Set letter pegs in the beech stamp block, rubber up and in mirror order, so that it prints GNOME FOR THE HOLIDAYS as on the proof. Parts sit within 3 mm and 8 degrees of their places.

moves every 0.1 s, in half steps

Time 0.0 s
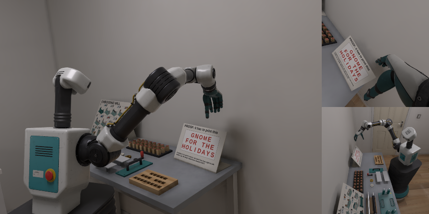C511 R552578573500600500538500592096t515488623i521606624m504606625r487607622l472604602e497529484

R496496498
R496494498
R496486498e502492500
R496474496e500480500
R496464496502500498500e498466500
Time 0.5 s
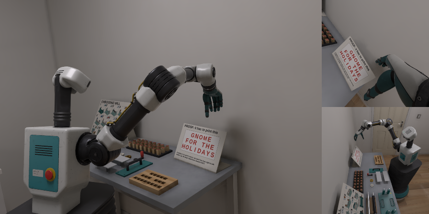C511 R552577573500600500538500592096t515488623i521606624m504606625r487607622l472604602e497527484

R496458496e498458504
R496452498e496448508
R496444498e492442512
R496440500e490440514
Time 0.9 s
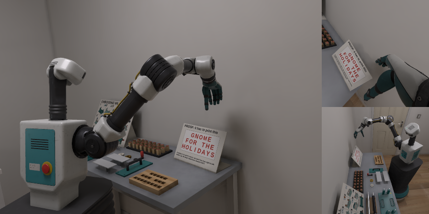C511 R552568572500600501538499592096t515488623i521606624m504606625r487607622l472604602e495517484

R496442500e492444514
R496450500e496448510
R498452498e498450508
R498452498e498450508
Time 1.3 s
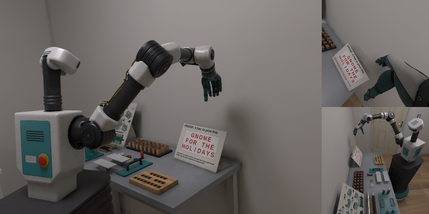C511 R551558572500600501538499592096t515488623i521606624m504606625r487607622l472604602e493506486

R498448498e496450508
R496454500e498452508
R496452500e498452508
R496454500e498452506
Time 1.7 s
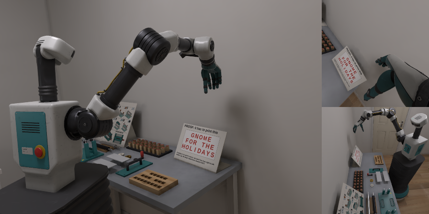C511 R552548572500600501538499592096t515488623i521606624m504606625r487607622l472604602e491496488

R496450500e498452508
R498450500e498454508
R498452498e500456508
R496452498e500456506
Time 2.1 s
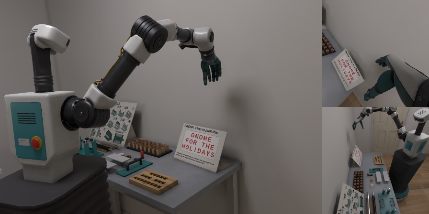C511 R552539572500600501538499592096t515488623i521606624m504606625r487607622l472604602e490486489

R496452500e500456506
R496454500e500456506
R496454500e500456506
R498454500e502456506
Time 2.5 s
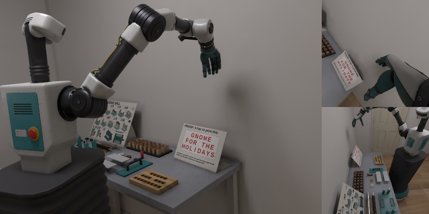C511 R552530573500600501538499592096t515488623i521606624m504606625r487607622l472604602e489477490

R498452500500500500500e502456506
R496452498e502456506
R496450498e500456504
R496452500e502458504
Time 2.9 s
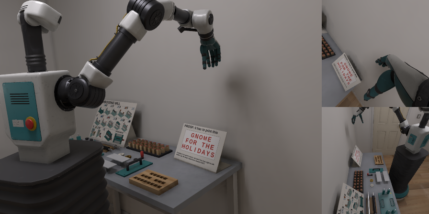C511 R552521573500600501538499592096t515488623i521606624m504606625r487607622l472604602e489467491

R496454500e502458504
R496456500e504458504
R496456500e504458504
R498452500e502456504
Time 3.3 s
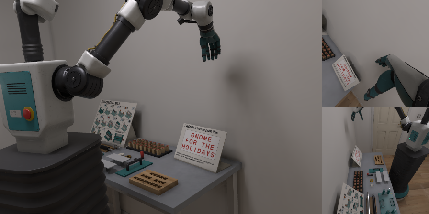C511 R552513573500600501538499592096t515488623i521606624m504606625r487607622l472604602e488459492

R498452500e502456504
R496452500e504458502
R496458500e504460502
R496466498e506462500
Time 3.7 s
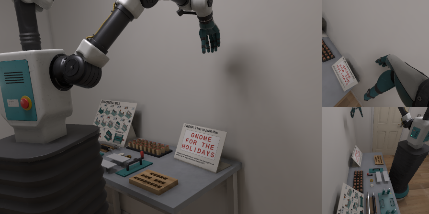C511 R552504573500600501538499592096t515488623i521606624m504606625r487607622l472604602e488450493

R496474498e508472500
R498482498500500500500e506484500
hold
hold
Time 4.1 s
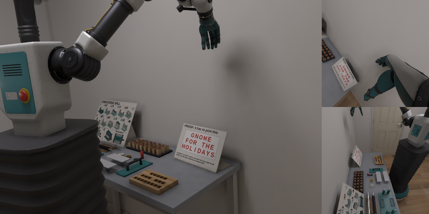C511 R552501573500600500538500592096t515488623i521606624m504606625r487607622l472604602e489445492

hold
hold
hold
hold
